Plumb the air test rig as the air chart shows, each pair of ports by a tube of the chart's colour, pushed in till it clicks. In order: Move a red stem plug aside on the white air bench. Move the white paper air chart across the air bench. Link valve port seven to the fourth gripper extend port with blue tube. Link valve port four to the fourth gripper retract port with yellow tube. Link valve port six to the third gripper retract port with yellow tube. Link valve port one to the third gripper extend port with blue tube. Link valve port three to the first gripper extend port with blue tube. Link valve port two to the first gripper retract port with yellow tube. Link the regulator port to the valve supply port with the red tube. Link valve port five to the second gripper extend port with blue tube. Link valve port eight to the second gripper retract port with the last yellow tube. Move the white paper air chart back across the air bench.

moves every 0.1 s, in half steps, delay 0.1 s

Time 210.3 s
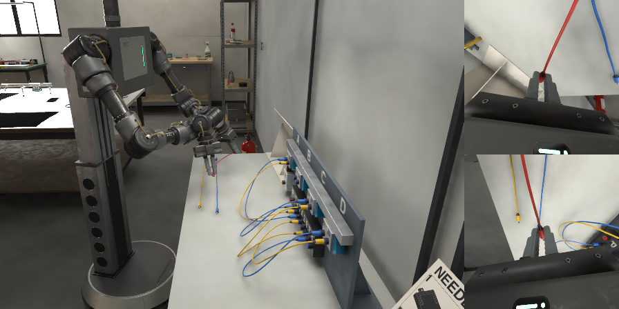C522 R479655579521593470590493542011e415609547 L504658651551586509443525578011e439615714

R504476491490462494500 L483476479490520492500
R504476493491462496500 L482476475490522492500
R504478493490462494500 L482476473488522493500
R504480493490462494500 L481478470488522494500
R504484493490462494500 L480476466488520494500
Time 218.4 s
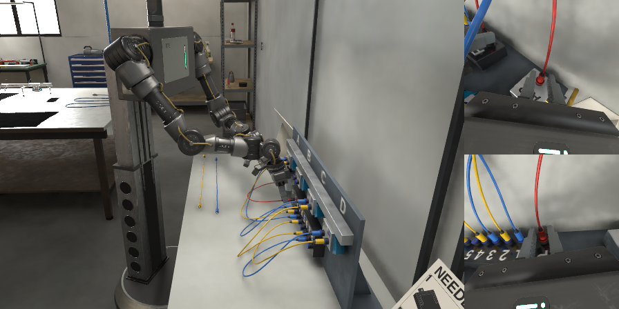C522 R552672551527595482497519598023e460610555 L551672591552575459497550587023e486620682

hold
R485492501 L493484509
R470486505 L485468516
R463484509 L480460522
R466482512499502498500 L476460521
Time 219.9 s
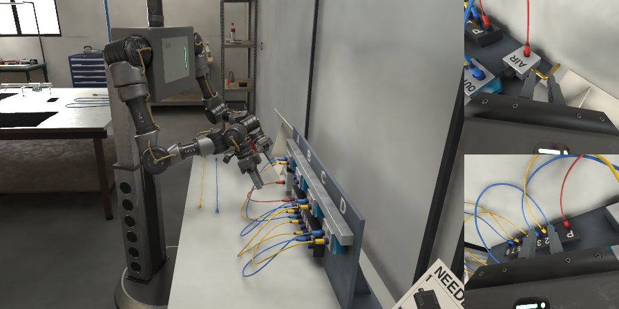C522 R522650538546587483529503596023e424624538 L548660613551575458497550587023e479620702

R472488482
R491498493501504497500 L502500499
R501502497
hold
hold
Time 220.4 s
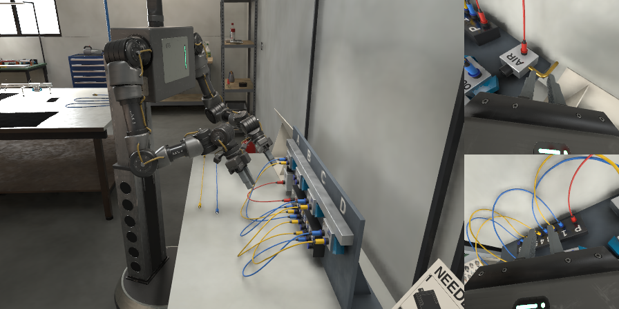C522 R518648535549586482534500594023e420624537 L548660613552575459497550587023e479620702

B497500501
B489500506
B477500513
B465499519
B454499525
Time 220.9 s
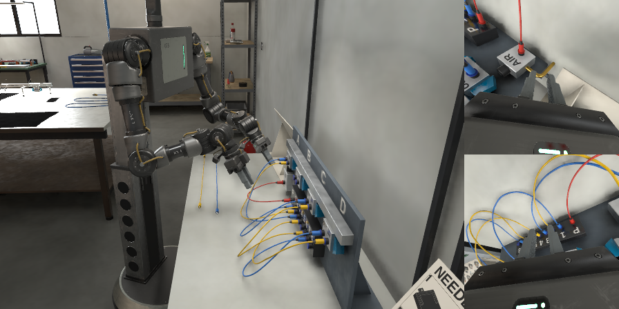C522 R514648539548586483532500595023e414624540 L543661618552575460495550587023e468620707

L493496504 B446499529
R496498501 B439498532
B436498534
R500500500 B434498534
L498498500 B436498533
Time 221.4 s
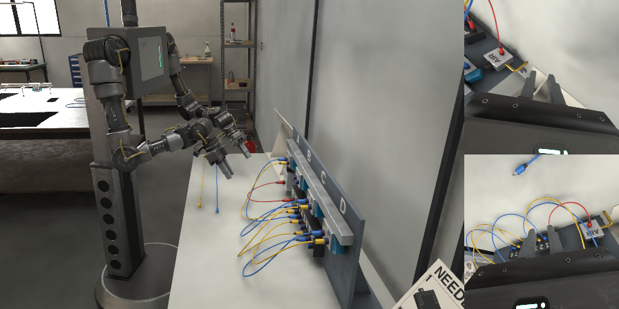C522 R493648561550586489521500598023e393624550 L513660642557575466485550585023e427620722

B440498531
B446498527
B454499523
B465499517
L506504495 B476499511
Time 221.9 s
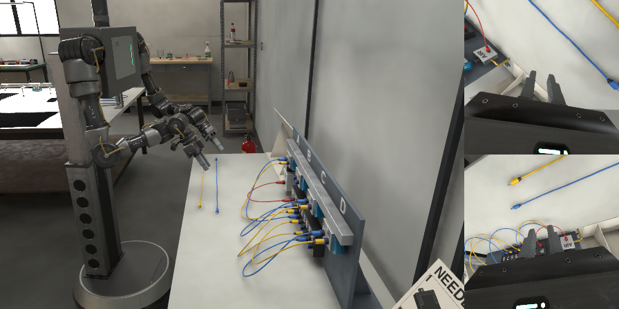C522 R471647578552585494511501599023e375624556 L482660661560575472477550583023e392620731

L506504497 B489500505
hold
R506504497
hold
hold
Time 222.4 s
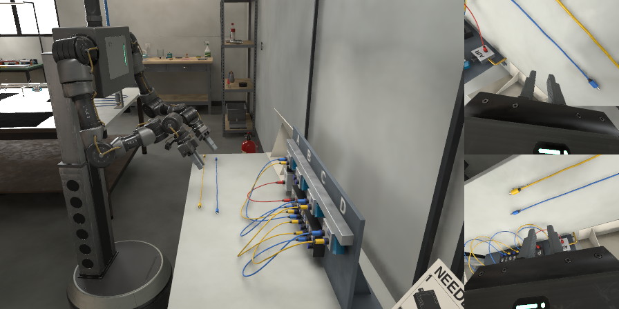C522 R468648580551586495509500600023e373624557 L478660663560575473475550583023e389620731

hold
R500500498500510500500 L498500504502492504500
R504504496500522500500 L501504508503482508500
R507506491500530500500 L503506510505472512500
R505508488500534500500 L501506512505466514500
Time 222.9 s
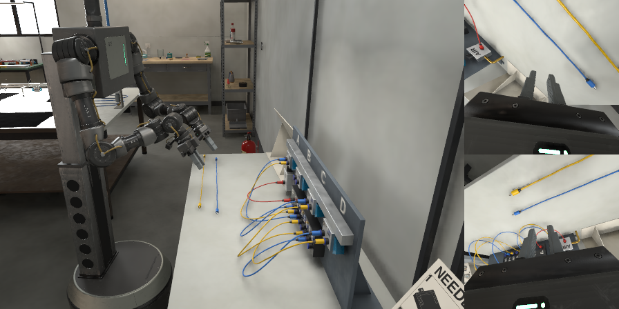C522 R468648580551585490518501598023e380620546 L478661665560577478467548581023e389621729

R503510486502538500500 L497506512507464513500
R503512484502540502500 L497506516507466513500
R507514483500538502500 L500506520507466513500
R512516481500538500500 L500506520505466516500
R516522474500538500500 L498506520505464516500
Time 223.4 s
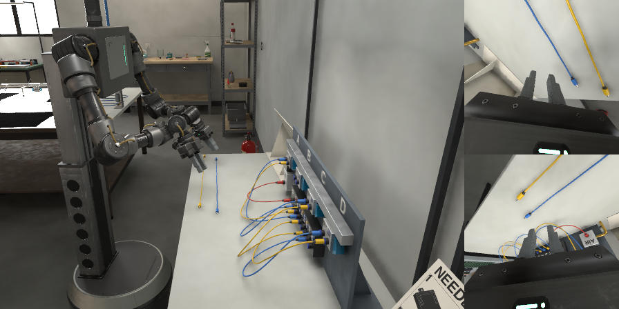C522 R470651576545585474549500587023e394611538 L478662669554584500440538570023e397620725

R519528470502538500500 L498506520505464516500
R523536466502538502500 L498506524507466513500
R529540461500538500500 L497508528507466513500
R530546459500538500500 L499510536507466513500
R532548457500538500500 L500512542505464516500
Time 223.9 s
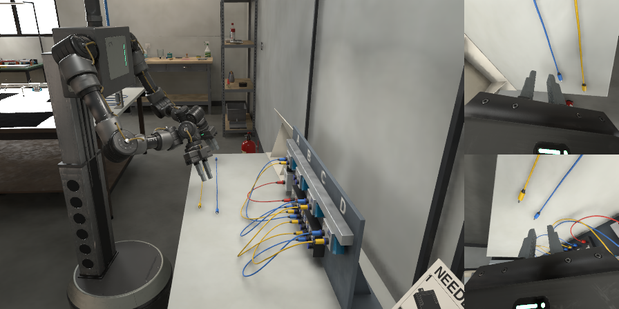C522 R476660567534586462575500567023e399612547 L477664674540590518417527550023e404617721

R526548459500538500500 L499520552505466516500
R523542464500538500500 L497526560507466515500
R518536472498538498500 L496534565507466513500
R512530479498538498500 L497536556507464513500
R507526483500540498500 L494534543507464513500
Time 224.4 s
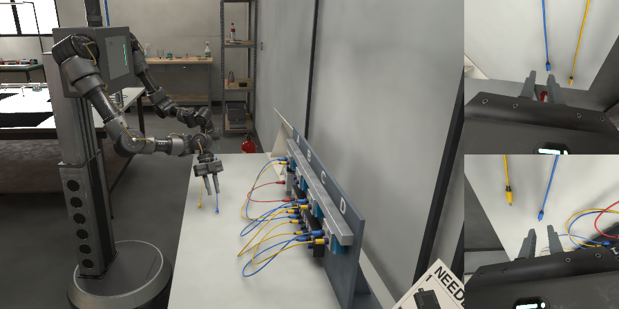C522 R482670558520586452592500538023e404612561 L477670688521592532404514524023e406617718

R503522488500538500500 L494524527507466513500
R501516492500534500500 L493518515505470514500
R498512496500528500500 L495512509505474512500
R498506498500522500500 L496506504505480508500
R498504498500516500500 L496504502502486504500
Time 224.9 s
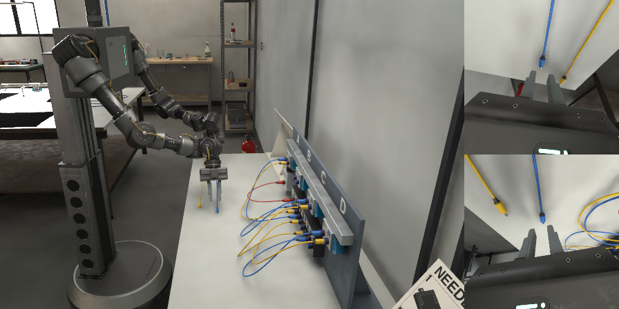C522 R482675556505586449599500510023e411608571 L476676694501592540400502498023e411615711

hold
L498500500500498502500
R498500500500500500500
hold
hold
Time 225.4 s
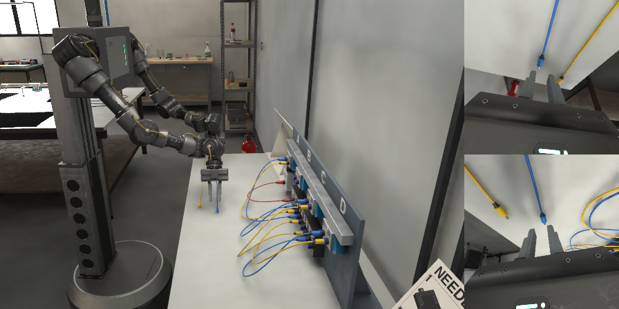C522 R482675556503586449600500505023e412607572 L475676694497591541400500494023e412615710

hold
R505514493 L506516495
R511530489 L509530491
R511540491 L509538491500502500500
R508538497500502500500 L508536495
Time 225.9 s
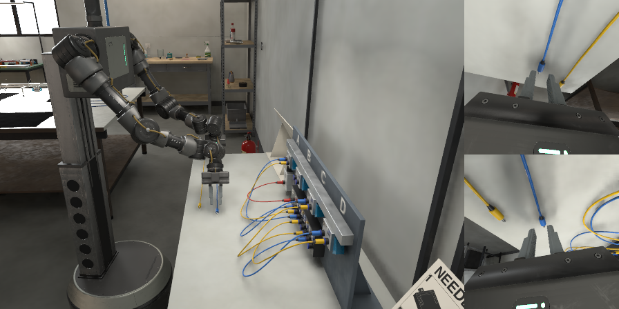C522 R483680554502586448600500505023e414606575 L477681693498591541400500494023e413615706

R504528500 L502530498
R502518502 L500520498
R498510500 L498512500
R500504500
hold
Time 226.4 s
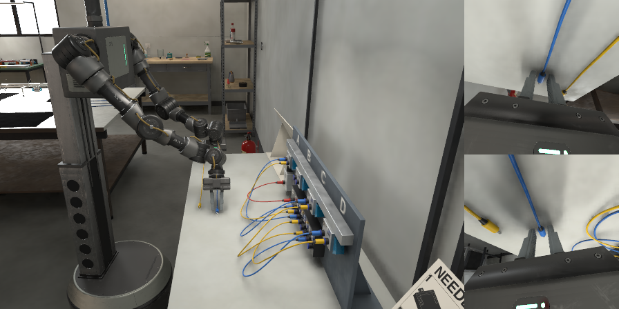C522 R484685554502586448600500504023e417604578 L477685692498591541400500494023e412615703

hold
hold
R500500500500500500476 L500500500500500500476
hold
hold
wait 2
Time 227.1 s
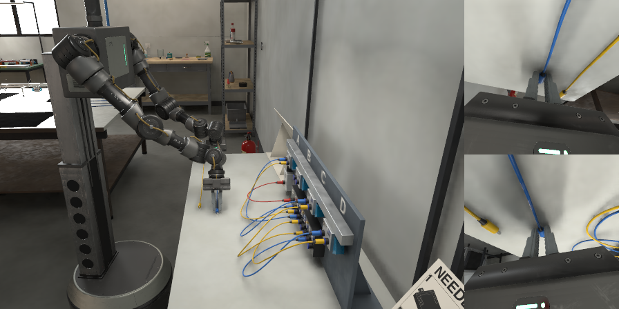C522 R484685554502586448600500504012e417604578 L477685692498591541400500495011e412615703

hold
hold
hold
R500486502 L500486498
R500470504500498500500 L500470496500502500500
R503450506498488498500 L499452490498508496500
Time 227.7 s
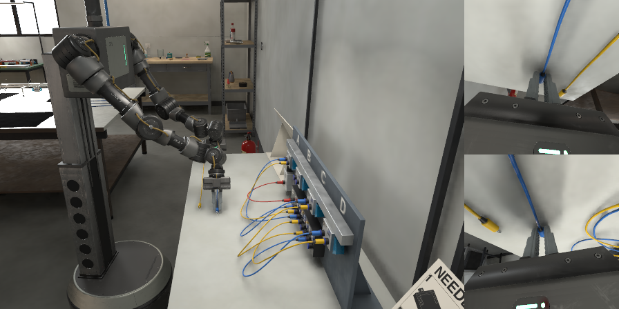C522 R484682554502586448600500504011e416605577 L477683692498591541400500495011e413615705

R505434508496478496500 L499440484495518492500
R507422513495468494500 L500428478493526491500
R508420521495462494500 L504422474493530489500
R505428528493460495500 L507424471493532487500
R503438532493458495500e493494424 L507428467493534487500
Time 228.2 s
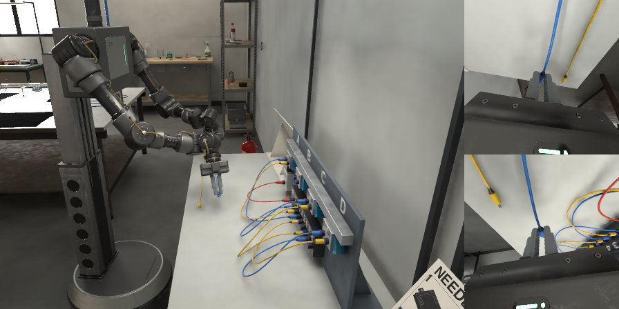C522 R486664559520583448595496531011e409609563 L478666686514593534402510516011e410615715

R499448534493458495500e494490430 L507432465491534487500
R497456534493458495500e494488438 L507436463491534487500
R495464533493460495500 L504442459491534487500
R493468531493460495500 L504446455493534487500e488506503
R495472529493460495500 L502448454493534487500
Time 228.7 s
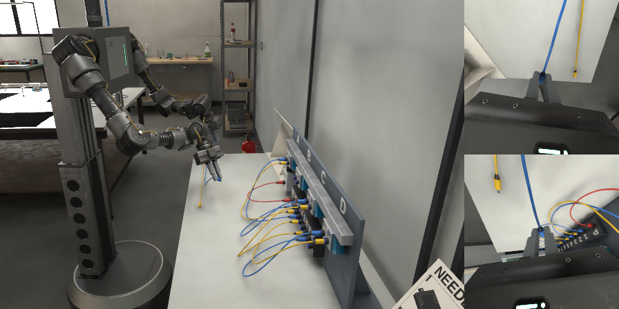C522 R485654567541579455579494562011e408607548 L479650677533592520412522542011e409616720

R496476526491460493500 L501450450493534487500
R496480524491458493500 L499452446491534487500
R494480523493458493500 L497454442491534485500
R494482521493460493500 L495454442491534485500
R496484518493460491500 L493454440493534485500
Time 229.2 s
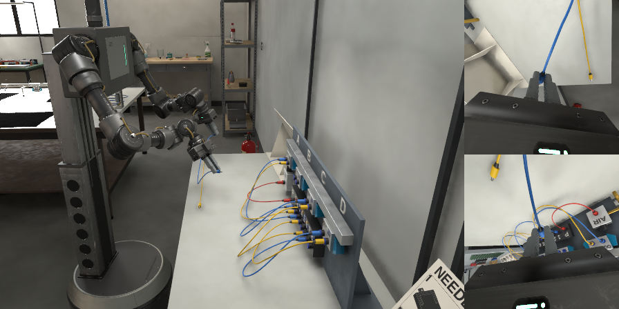C522 R484649573560573468552495585011e401607539 L479638663548588502432536564011e405618717

R497486516493460493500 L491456443493534487500
R497486516493460493500 L489458441493534487500
R497486514493460493500 L489458445493532487500
R497486512493462493500 L489460451493530487500
R497488510495468494500 L491466463493524489500
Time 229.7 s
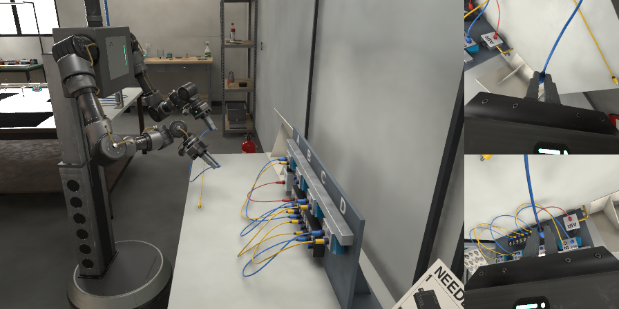C522 R483645577572568486521499598011e386614536 L476628649555581482456547577011e399621708

R499490508497476494500 L494474474495518492500
R499494506498486496500 L499484488497510494500
hold
hold
hold
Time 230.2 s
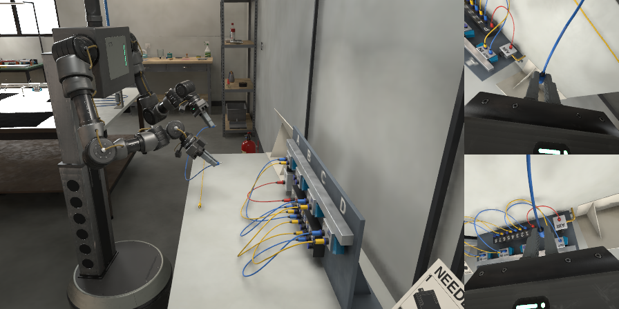C522 R483644578575566493509500600011e381615535 L475624646557578475465550579011e396623703

hold
R500500498
hold
hold
L500500500
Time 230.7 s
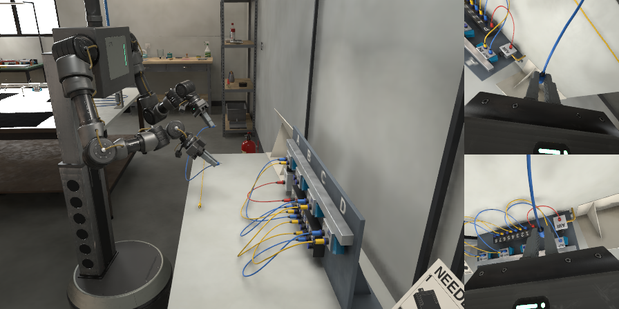C522 R483644578575566493509500600011e381615535 L475624646557579475465550579011e396623703

hold
hold
hold
hold
B505500496
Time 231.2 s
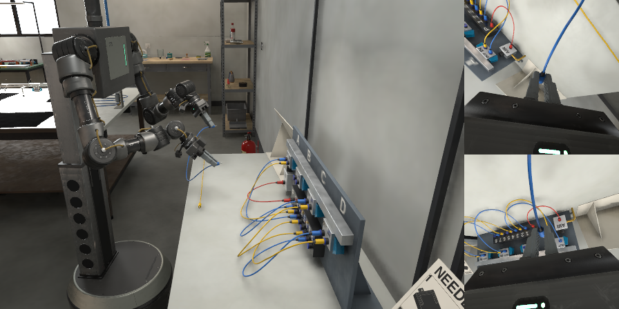C522 R483644578575566493509500600011e381615535 L475624646557579475465550579011e396623703

B514500489
B526500480
L508504497 B538499472
L509506495 B548498464
R505506495 L507504495500502502500 B555498459
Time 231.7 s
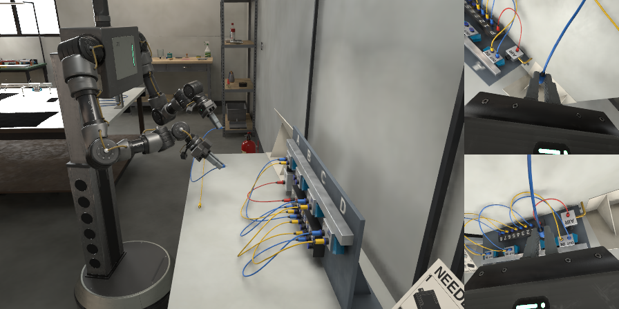C522 R493644565574566487517501598011e388615530 L491624633555578471472550582011e416623697

B561498456
B564497454
B566497451
B564497454
B560497458
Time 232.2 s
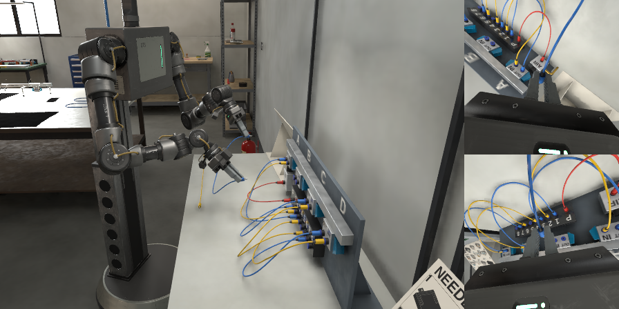C522 R511644534571566474534500594011e402615518 L521624602548579461487550586011e457623676

B555498461
B547498467
B538499473
B527499482
R498496505 B514500491
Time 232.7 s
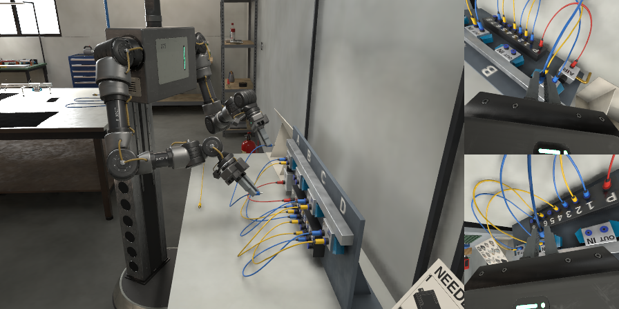C522 R521644511567566466545500590011e410615509 L539625577543579456497550587011e484623659

hold
hold
L494496505
L501500502
hold
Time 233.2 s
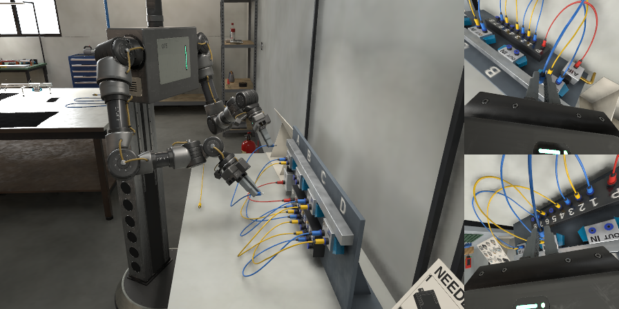C522 R521644511567566466545500589011e411615508 L538624577543579456497550586011e484623659

hold
L498500501500498500500
L496498502
hold
hold
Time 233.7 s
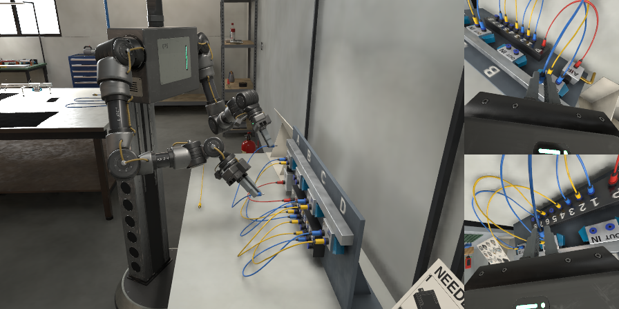C522 R521644511567566466545500589011e411615508 L539624577544579456497550586011e485623659

hold
hold
hold
hold
hold
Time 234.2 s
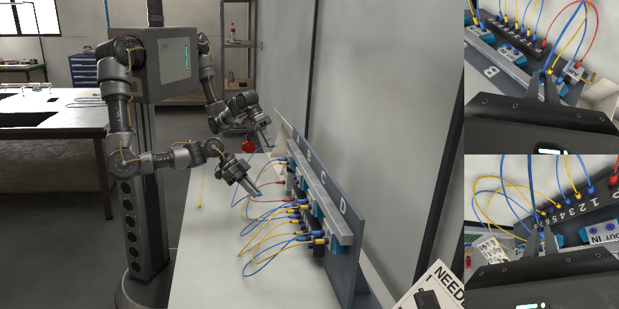C522 R521644511567566466545500589011e411615508 L539624577544579456496550586011e485623659

R515504504497492508500 L502504486
R532510506496484518500 L504508469
R543516505492478524500 L511508441
R545524500489474528500 L520504419501500497500
R544534494487472527500 L525506402
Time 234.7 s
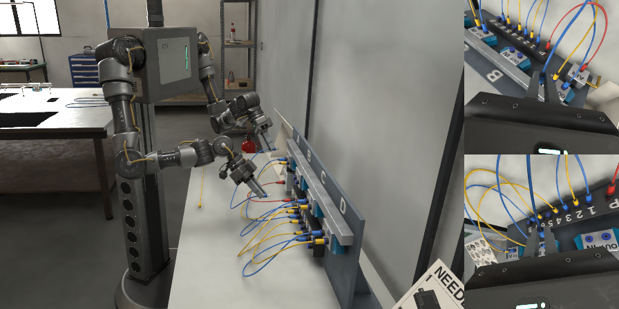C522 R528647512561573471532511594011e419616514 L541625567544579457497550587011e491620653

R543546487486470525500 L528512401
R548562480485468523500 L520530402499502503500
R551574477486468521500 L512546411
R553582476487472515500 L500558428497502504500
R547578478491480509500 L496558448
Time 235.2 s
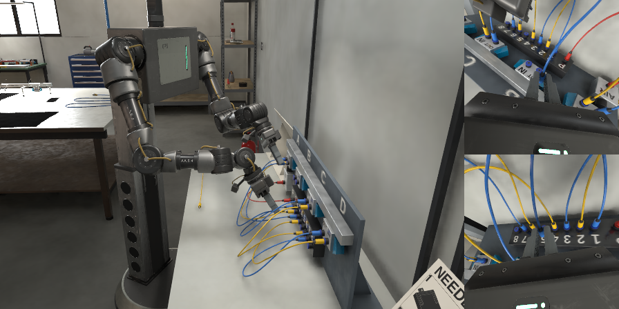C522 R540663507553581476503526596011e434612515 L545634544543579457497549587011e493614636

R537558484494488505500 L496548466499502503500
R524536490496494502500 L499532480
R513518494 L500516491
R505508497 L501508497
hold
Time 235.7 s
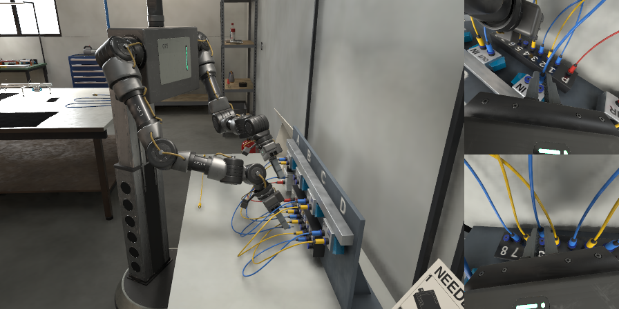C522 R546672504553582477497529596011e442609516 L545642539542579456497550587011e491613633

hold
hold
R506498495 L505502506
R514496488499500503500 L512506510498502501500
R521496489 L516506510
R522498495 L518502504
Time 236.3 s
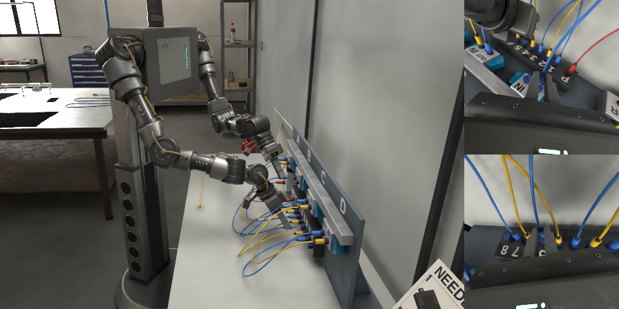C522 R549672503552582476497530595011e445607517 L547643540541579455498550586011e490614633

R522498500 L519500502
R521498501 L521500501
R522498500 L522500500
R525500501 L525498501
R530500501 L528500502
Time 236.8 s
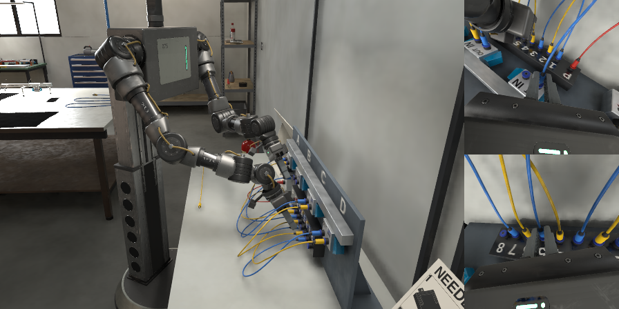C522 R553672503551582476497529596011e452604519 L551643541541580455498550586011e491612632

R531500500 L530500501
R527500500 L527500500
R523500502
L518500500
R523500502500498496500
hold
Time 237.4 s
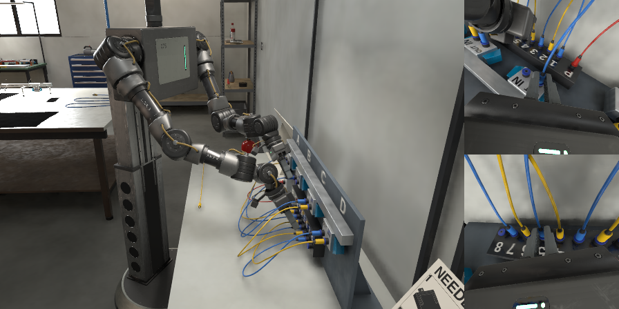C522 R554672503550583476497530595011e455602520 L553643541540580455498550587011e492612630

R516500501 L512500501
R503500501 L500500500
R498500501 L496500500
R496500500 L496500500
hold
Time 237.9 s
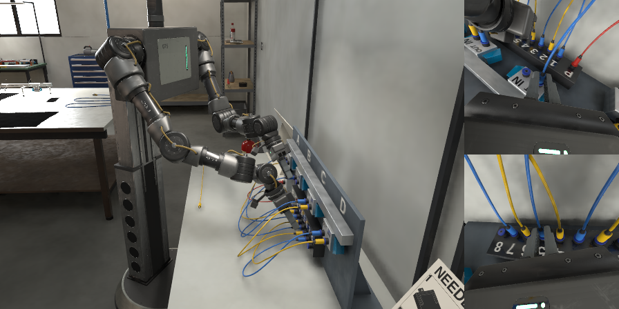C522 R554672503552582476496530595011e452604519 L553643541541579455497550586011e492612632

L496500500
hold
R497500499500500500514 L496500500500500500515
R497500499500500500512 L496500500500500500513
hold
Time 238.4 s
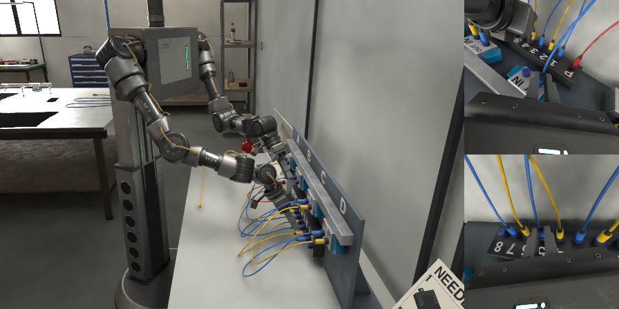C522 R554672503552582476496530595011e451604519 L553643541542579455497551586015e492612632

R498498501
R501498502
L501500502
hold
hold
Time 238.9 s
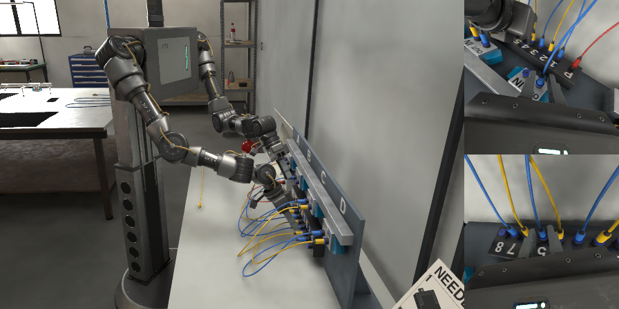C522 R554672503552582476497530595023e451604519 L552643540541579455497550586024e492612632

hold
R493482504 L496482509
R483462511502500499500 L489468519
R469440518505508497500 L484462530500498496500
R458424523510518493500 L478468540501496493500
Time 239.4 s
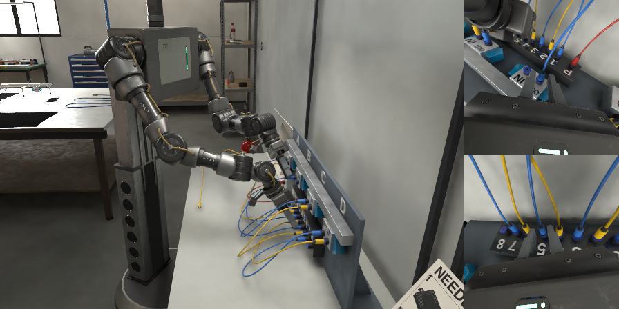C522 R552667504552582477497529596023e446607517 L551639543542579455497551586024e492614635

R449412528514526488500 L467476559502494490500
R443408529517530485500 L457482575500494491500
R437412525519534484500 L450488583501498497500
R434422520517534485500 L450490583500502504500
R425438511516532483500 L452490578500506509500
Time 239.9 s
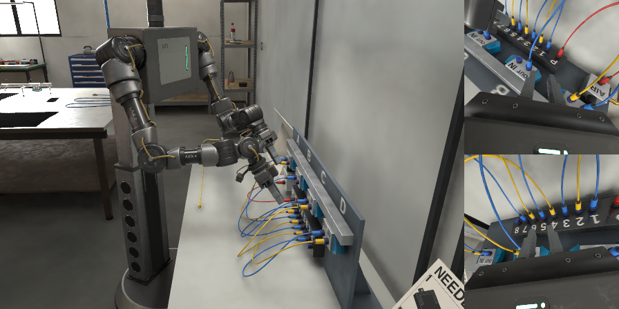C522 R538646510556579475522515596023e430616521 L542633559547577457497550586024e494619654

R418452501516530483500 L457490571500506509500
R425462497514526484500 L465490560501504506500
R444470499510520488500 L474492547
R471484501506512495500 L488496529501500502500
R492496502
